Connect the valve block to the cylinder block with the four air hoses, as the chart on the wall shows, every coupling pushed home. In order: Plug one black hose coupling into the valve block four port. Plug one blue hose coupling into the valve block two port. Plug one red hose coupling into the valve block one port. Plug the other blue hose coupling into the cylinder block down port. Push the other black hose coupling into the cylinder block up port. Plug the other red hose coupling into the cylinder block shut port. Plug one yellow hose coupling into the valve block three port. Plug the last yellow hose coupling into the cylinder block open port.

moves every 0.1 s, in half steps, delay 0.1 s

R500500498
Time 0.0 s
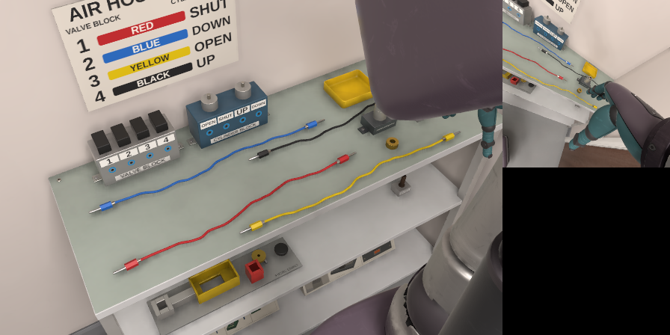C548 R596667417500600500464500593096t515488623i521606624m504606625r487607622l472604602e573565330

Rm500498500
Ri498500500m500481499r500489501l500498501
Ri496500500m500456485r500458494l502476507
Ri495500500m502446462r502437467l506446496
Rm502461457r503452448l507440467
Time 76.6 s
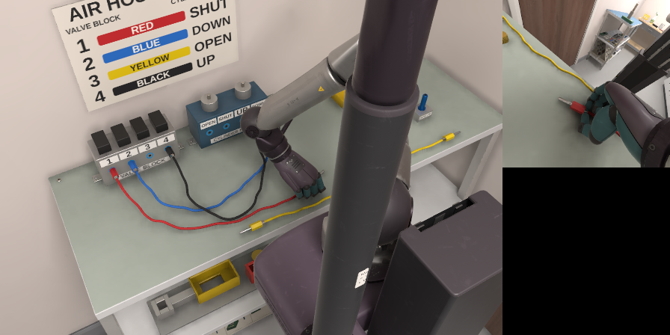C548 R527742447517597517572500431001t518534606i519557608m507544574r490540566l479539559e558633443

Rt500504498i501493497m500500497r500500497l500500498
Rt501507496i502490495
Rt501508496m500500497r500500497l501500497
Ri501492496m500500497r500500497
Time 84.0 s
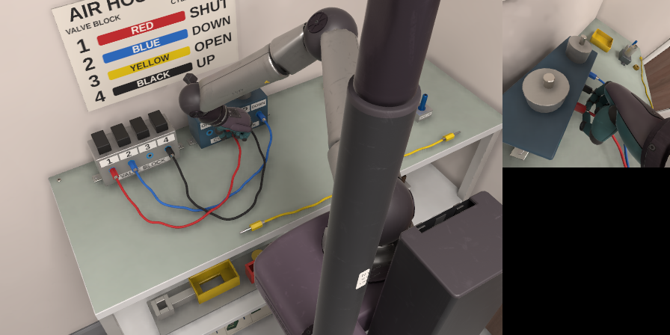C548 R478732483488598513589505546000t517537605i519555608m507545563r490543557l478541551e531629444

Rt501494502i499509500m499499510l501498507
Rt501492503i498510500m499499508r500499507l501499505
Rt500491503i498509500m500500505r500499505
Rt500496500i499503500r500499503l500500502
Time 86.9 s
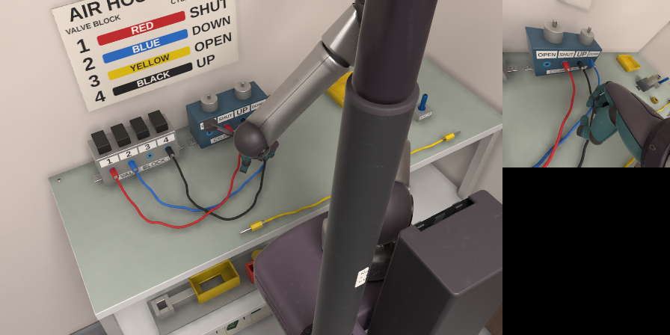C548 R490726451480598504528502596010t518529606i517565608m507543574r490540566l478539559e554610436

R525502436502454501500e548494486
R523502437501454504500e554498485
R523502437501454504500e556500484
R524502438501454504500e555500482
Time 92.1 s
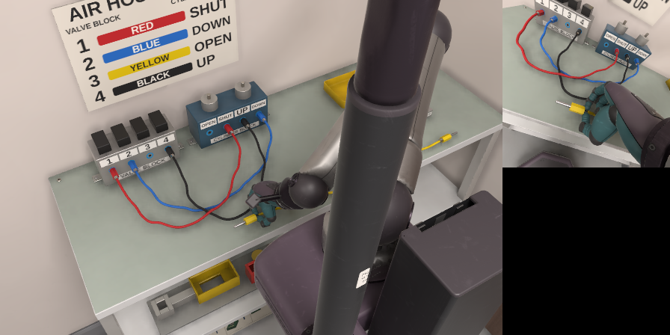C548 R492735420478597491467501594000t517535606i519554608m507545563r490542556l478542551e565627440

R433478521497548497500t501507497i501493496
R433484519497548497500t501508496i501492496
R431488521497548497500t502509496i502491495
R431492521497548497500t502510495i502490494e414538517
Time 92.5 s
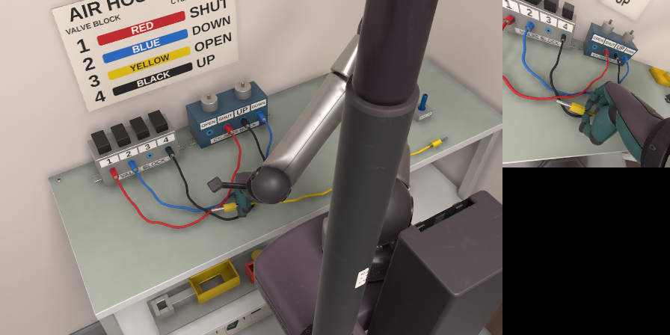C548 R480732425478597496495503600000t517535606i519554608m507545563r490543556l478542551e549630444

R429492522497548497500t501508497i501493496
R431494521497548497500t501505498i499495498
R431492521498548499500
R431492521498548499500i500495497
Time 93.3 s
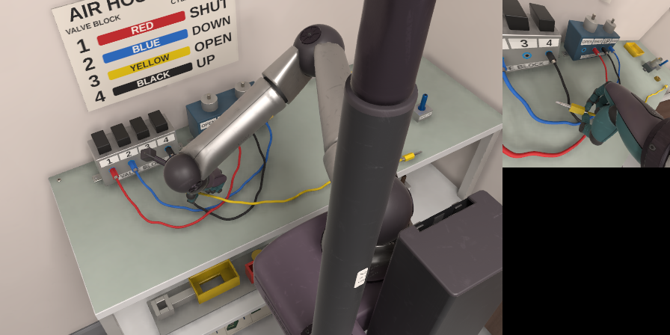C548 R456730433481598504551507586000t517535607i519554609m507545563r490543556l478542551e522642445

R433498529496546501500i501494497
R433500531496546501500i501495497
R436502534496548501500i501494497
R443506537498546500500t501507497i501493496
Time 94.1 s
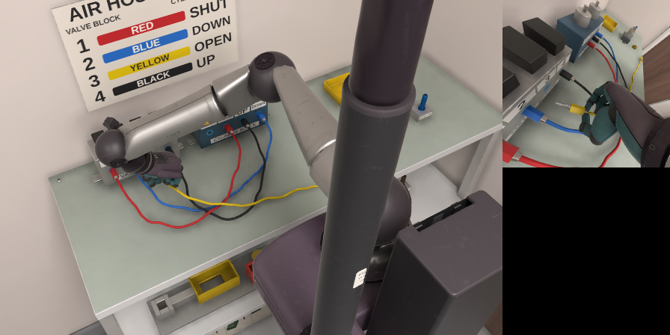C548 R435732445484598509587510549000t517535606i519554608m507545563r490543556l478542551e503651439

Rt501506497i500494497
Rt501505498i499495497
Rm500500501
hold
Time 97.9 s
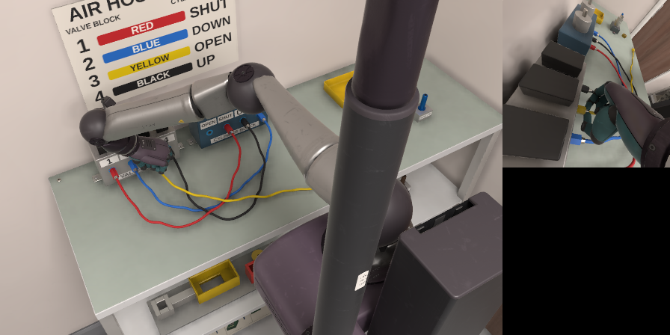C548 R429731457486598514595509529000t514538605i519555608m507545563r490543556l478541551e494652434

hold
R499496511
R505496503
R504496501t505516491i504483488m500500502r500499502l501500501
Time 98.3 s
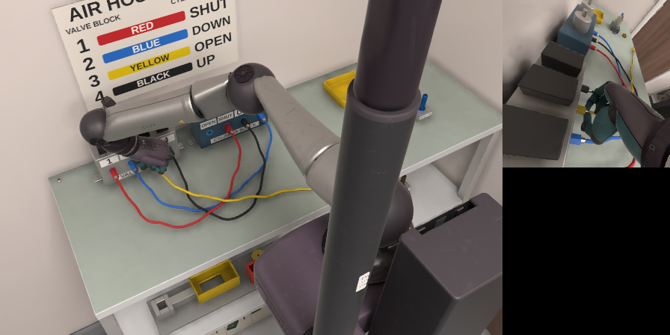C548 R429732457486598515595510529000t515538606i519554608m507545563r490543556l478541551e494652434

R504496501t504503498i501498496m500499507r500499504l501498506
Rt503493501i499509499m500498508r500497507l501498505
Rt503492502i499510500m499500508r500498507l500499506
Rt503491502i498510500
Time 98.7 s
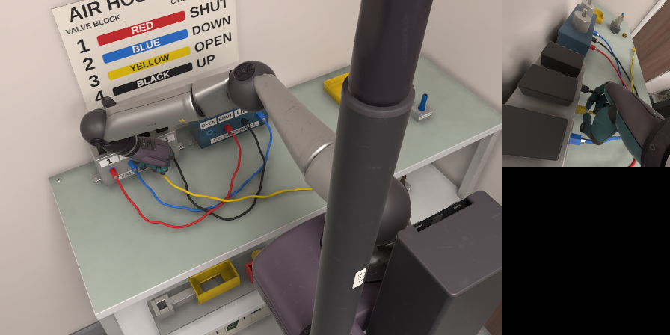C548 R429731457486598515595510529004t515533606i518562607m507543571r490540563l479539557e495651435

Rt504493501i500504500m500500502
Ri499500500m500500501r500500501l501500501
Ri500498501
Rt501500500i500499500
Rt499501500
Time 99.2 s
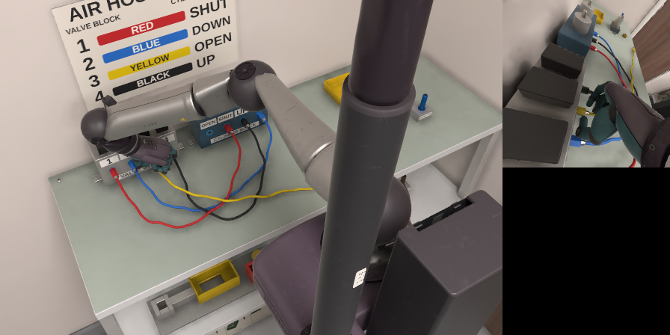C548 R430731457486598515595510529012t519527607i517565608m506543574r490540566l479539559e495651435

hold
hold
R511478495500502500500t499501500
R520458491500506500500
R547446488502516500500e531452515
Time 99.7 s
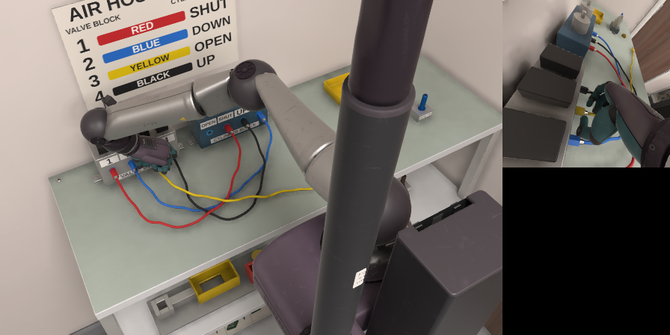C548 R431728457486598515596510527011t518529607i518565608m506543574r490540566l479539559e496649435

R573450486501524498500e539436517
R600464488501534498500e557430521
R617478490501540498500e568444524
R626492492501544498500e573446521
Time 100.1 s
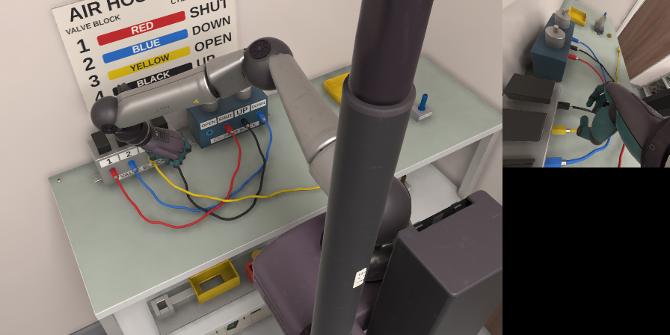C548 R445722455489598519599509511011t518529607i518565608m506543574r490540566l479539559e505638439

R630500493501546496500e577458520
R630504493501546496500
R630508493499546496500
R629508495499546496500
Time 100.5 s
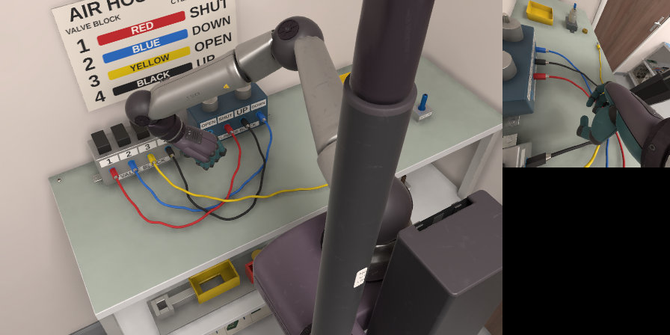C548 R467722454496598522598507484011t518529607i518565608m506543574r490540566l479539559e520632443

R629506495499546496500
R629506495501546496500
R628508493501546496500
R626508494499546496500e601494500
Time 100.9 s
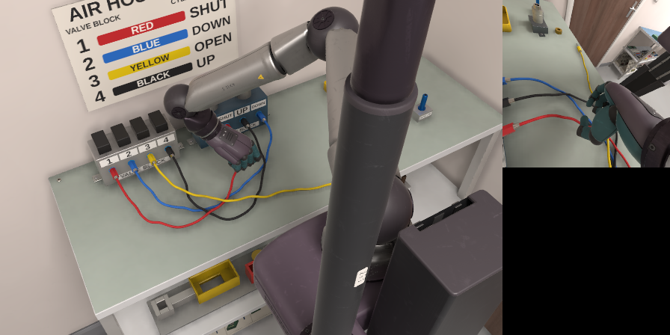C548 R490724453504597522590505458011t518529607i518565608m506543574r490540566l479539559e536629444

R626506494499546496500e602496495
R627506496499546496500e602496489
R627506496499544496500
R627506496499544496500
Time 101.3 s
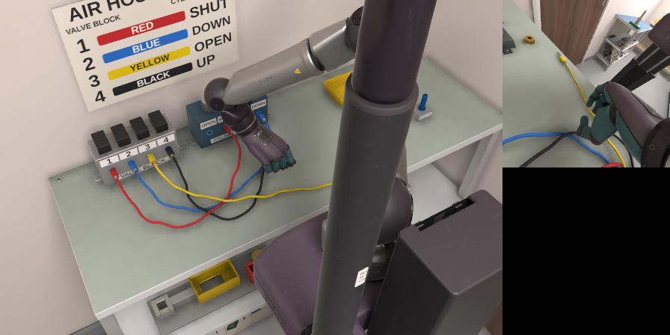C548 R512725453512597519576504435011t518529607i518565608m506543574r490540566l479539559e554628443

R626506494499544496500
R626506494497546497500
R624508494497546497500e594496464
R618506495497544497500e589496461
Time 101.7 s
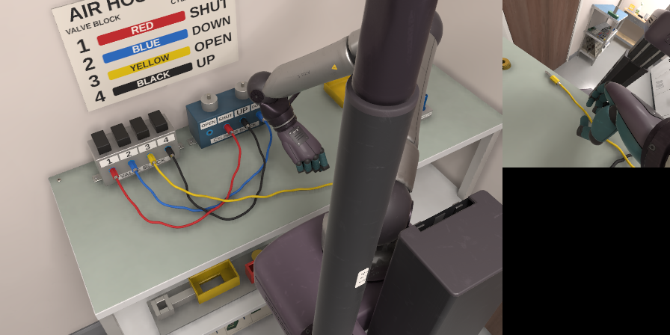C548 R534726452519597514555501417011t518529607i518565608m506543574r490540566l479539559e571626437

R610506495499538496500e579498462
R598506494500532498500
R581504494500524498500
R552502495500514498500
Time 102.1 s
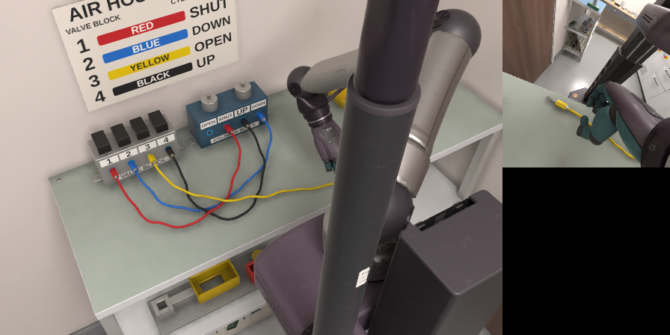C548 R552727451522597509537500407011t518529607i518565608m506543574r490540566l479539559e583625431

hold
R506500499500502500500
hold
hold
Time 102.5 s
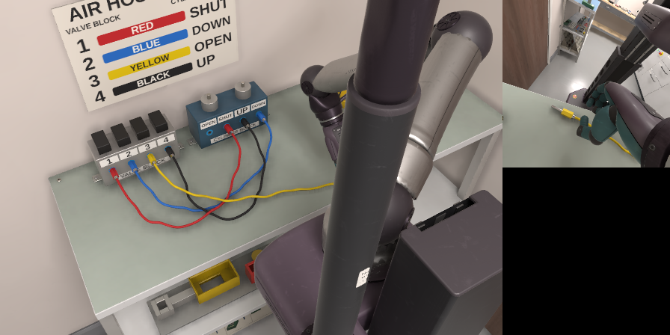C548 R555728451523597508534500406011t518529607i518565608m506543574r490540566l479539559e585625430

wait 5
R497498497
hold
hold
hold
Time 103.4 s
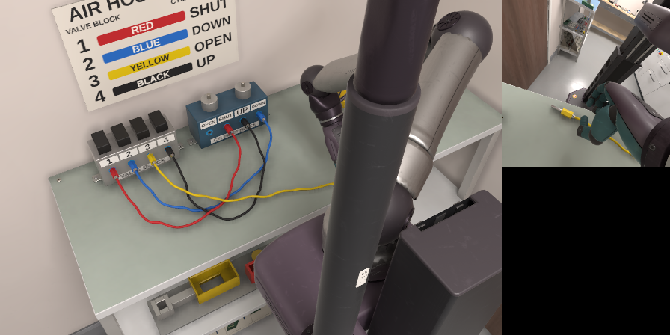C548 R554728451523597508534500406011t518529607i518565608m506543574r490540566l479539559e585625430

hold
R509522504
R518544508
R519562510
R516564506
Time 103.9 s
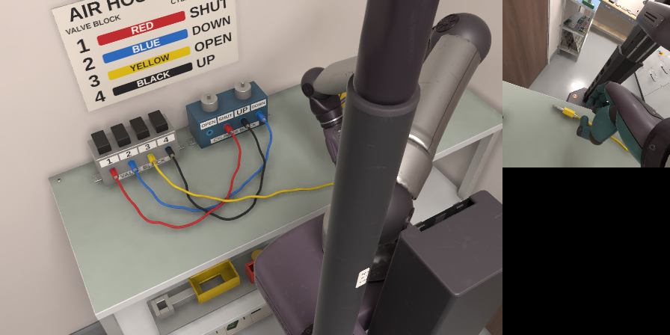C548 R556732452523597508534500406011t518529607i518565608m506543574r490540566l479539559e585629431

R509556502
R504546499
R500526498
R499512496
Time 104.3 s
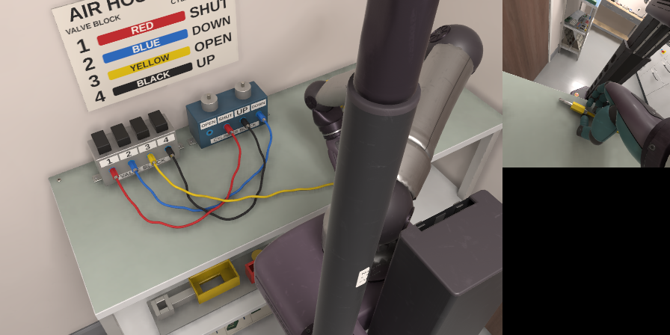C548 R558742453523597508534500406011t518529607i518565608m506543574r490540566l479539559e584635433

R500502498
Rt500504500i501495500
hold
Ri501495500
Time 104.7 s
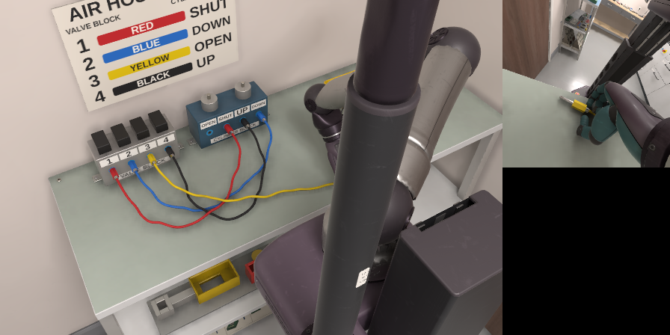C548 R558742453523597508534500406007t518531606i518562608m506543574r490540566l479539559e584635433

Rt499503500i500495500
Ri500495500
Rt499503500i500495500
Rt500503500i501495500
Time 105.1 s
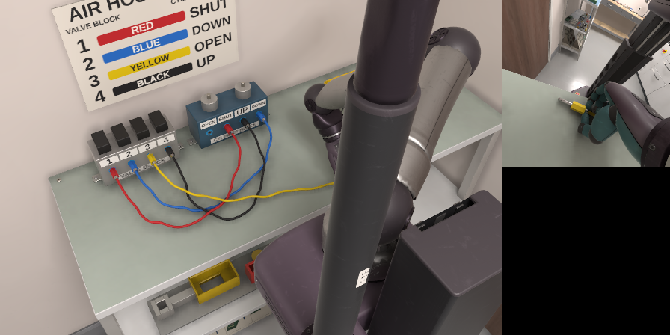C548 R558742453523597508534500406002t518534606i518557608m506543574r490540566l479539559e584635433

Rt500499500i500499500
Rt500502499i500497498
R500502498t501506497i501494496m500500497r500500497l500500498
Rt501509496i502492495
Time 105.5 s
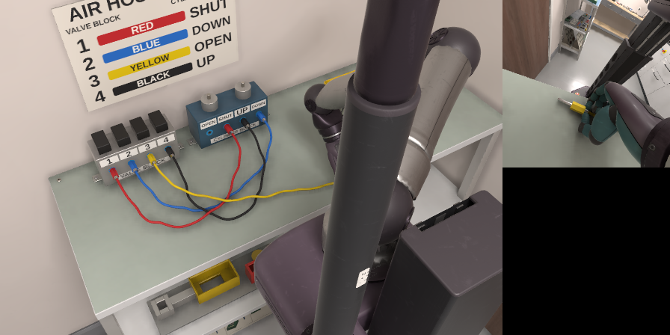C548 R558742453523597508534500406000t518535605i519555607m506544573r490540565l479539559e584635433

Rt501509496i502492496m500500497r500500497l501500497
Ri501492496m500500497r500500497
Rm500500497r500500497l501500498
Ri501492496m500500497r500500497l500500498
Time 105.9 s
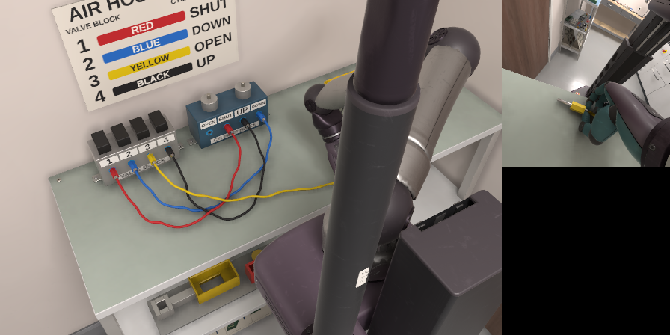C548 R558743453523597508534500406000t518535605i519555607m506544569r490540561l479539555e584635433

Rm500500497r500500497l500500498
R500498498
R498486499500498500500m500500497r500501498l500501498
R493470498500494500500
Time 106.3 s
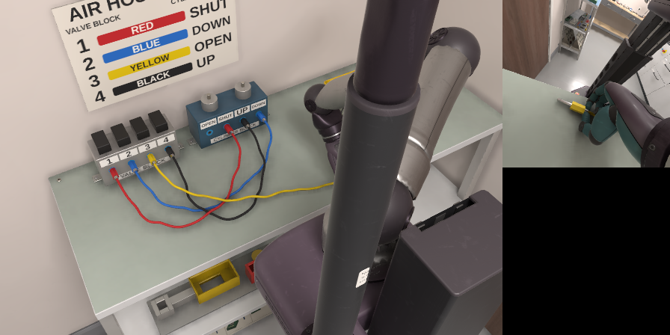C548 R557742453523597508534500406000t518535605i519555607m506544565r491540558l479540553e584635433

R475456500500484500500t501506498i501494498m500501498e493472498
R457452500500472502500t500504499i500496499r499501499l500501499
R438458501500462502500
R429466503500458502500r500502499
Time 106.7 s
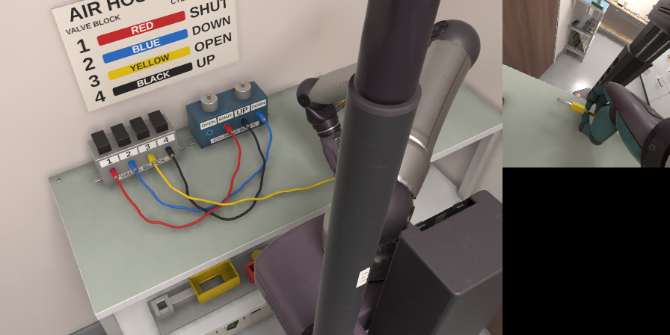C548 R551735453520597511547500412000t517535606i519555608m506545563r490541557l478541552e581630434

R422476503500456502500
R422484503500454502500
R422490503500454502500
R420492503499454502500
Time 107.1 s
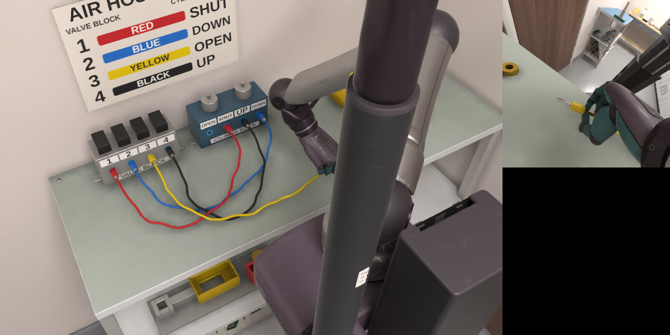C548 R538732454515597516569501428000t517535606i519555608m506545563r490542556l478541551e571627438

R420492503499454502500e446506522
R418494504499454502500e443506520
R421494505499456504500
R421494505501456504500
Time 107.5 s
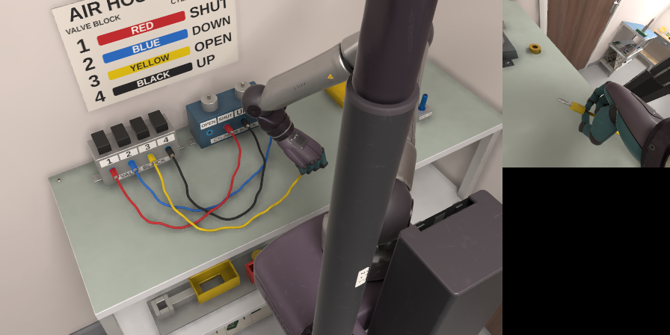C548 R523731456509598519586502449000t517535606i519555608m506545563r490542556l478541551e561628441

R421494505499454502500
R420494503499454502500
R421494505499454502500
R423494505499454502500
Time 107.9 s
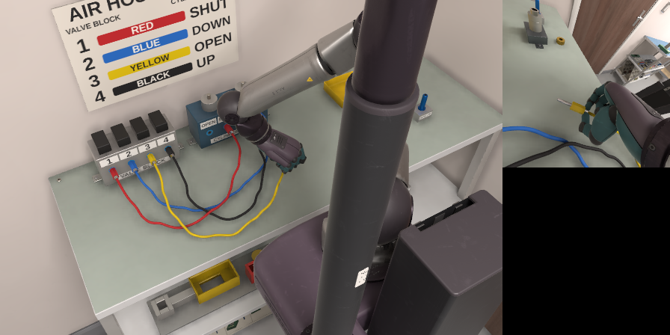C548 R509730457502598519597503475000t517535606i519555608m506545563r490542556l478541551e551628443

R423494505499454502500
R421494505499454502500e448506505
R421494507499454502500
R422496509499454502500
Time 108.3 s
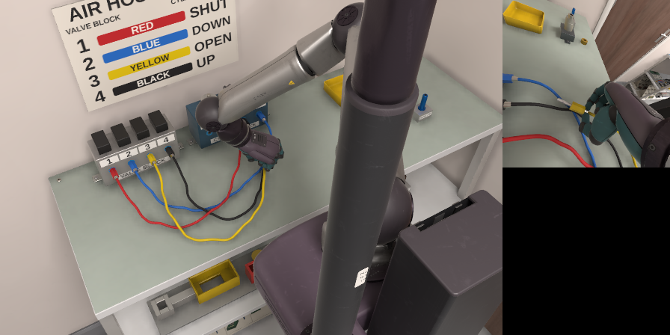C548 R495729458496598518600504502000t517535606i519555608m506545563r490542556l478541551e541628444

R422498511498454500500
R423500513498456500500
R424502519498456500500
R430506526499456502500
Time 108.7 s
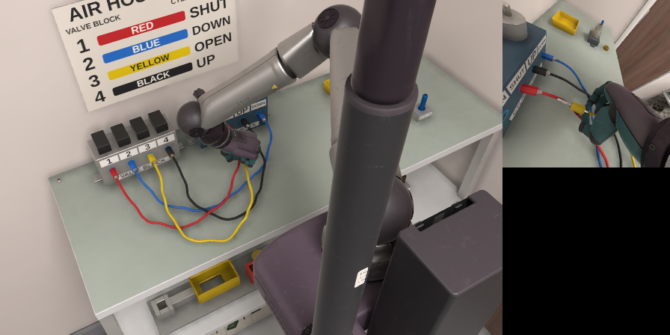C548 R481729460492599514596504529000t517535606i519555608m506545563r490542556l478541551e533629444

R444510530499462502500
R458514531499470502500t501505498i501495497
R477510522
R490506511500492500500
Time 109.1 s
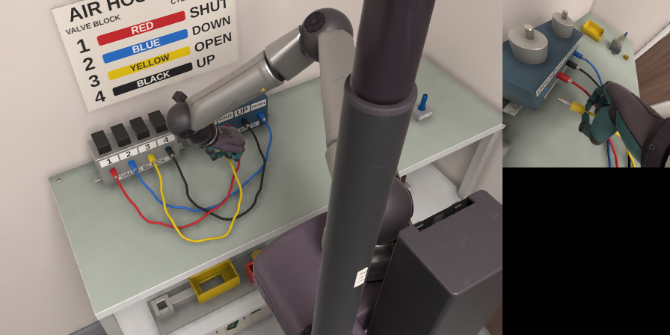C548 R473731465488599511588505546000t517535606i519555608m506545563r490542556l478541551e528630444

hold
Ri501495498
hold
hold
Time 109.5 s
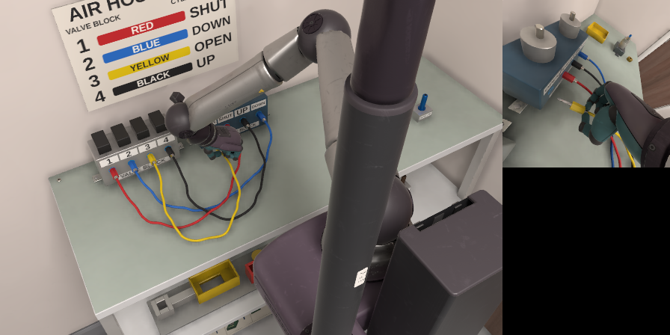C548 R472732466488599511588505548000t517535606i519555608m506545563r490542556l478541551e528631444

hold
hold
hold
R502498500
hold
R504498501
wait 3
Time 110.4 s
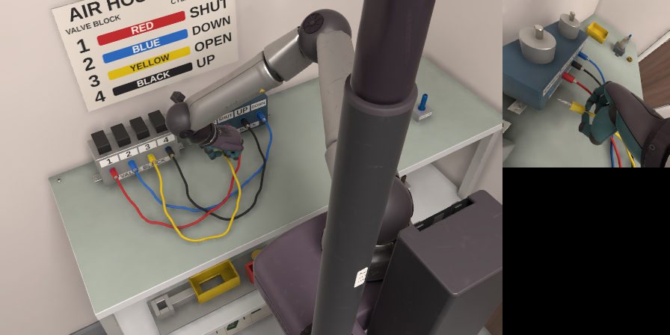C548 R472732466488599511588505547000t517535606i519555608m506545563r490542556l478541551e528631444

hold
R502498501500502500500
R501498506502506501500
R500496508502508501500
R499496511504510501500
R499496511
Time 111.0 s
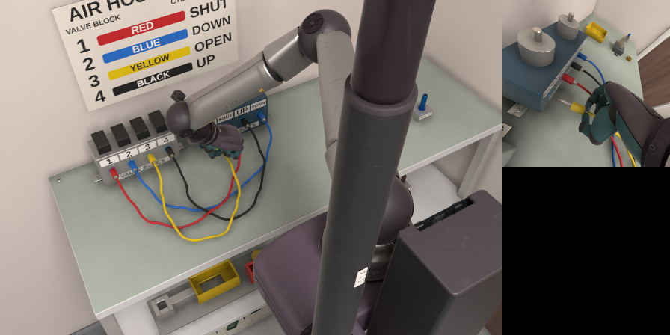C548 R472731467488598513589505544000t517535606i519555608m506545563r490542556l478541551e528631444

R499498511e499512502
R497498511
R497498511
R496498509
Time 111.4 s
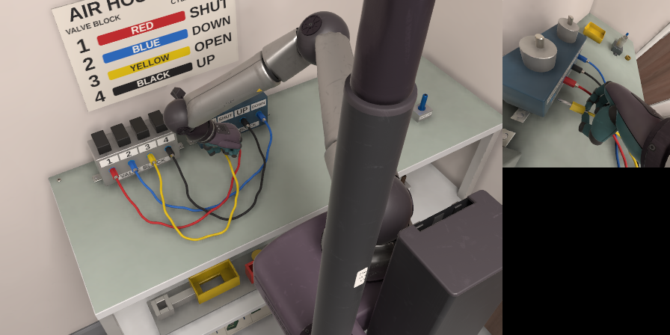C548 R472731470489598514590505542000t517535606i519555608m506545563r490542556l478541551e528632444

R496500507
R496500507
R496498509
R496498509
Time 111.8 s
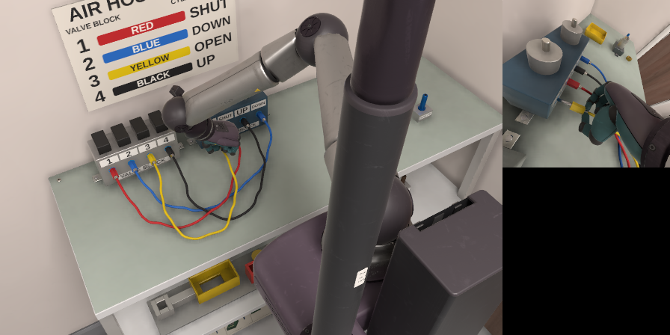C548 R471731471489598514590505543000t517535606i519555608m506545563r490542556l478541551e527633444

R496498509
R496500509
R496498509
R498498507
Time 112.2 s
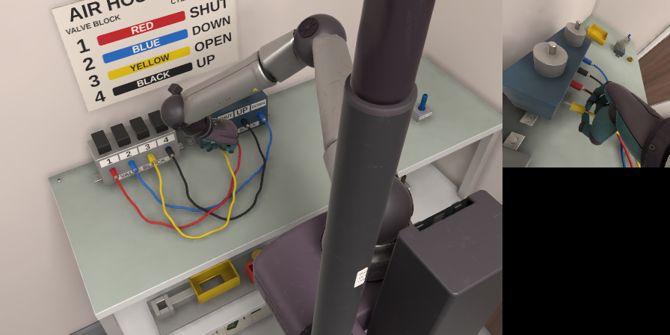C548 R470731473489598514590505543000t517535606i519555608m506545563r490542556l478541551e526633444

Rt501506498i501494497
Rt501507497i501493496r499501500
Rt502508496i502492495
Rt502509496i502491495
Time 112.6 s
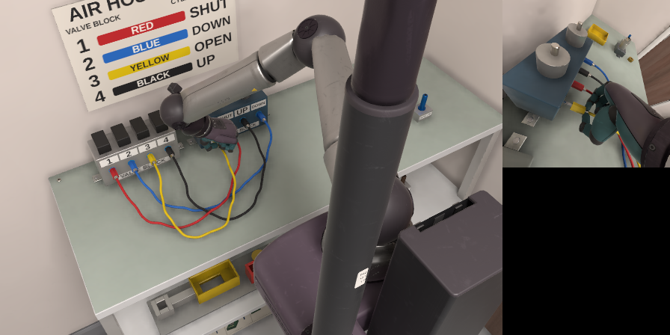C548 R469731473489598514590505543000t517535606i519555608m506545563r490543556l478541551e526634444

Rt502511495i502490494
R496498509t503518490i503483489m500500501
R490498519t504523484i504478482
R486496526t504523484m500500499
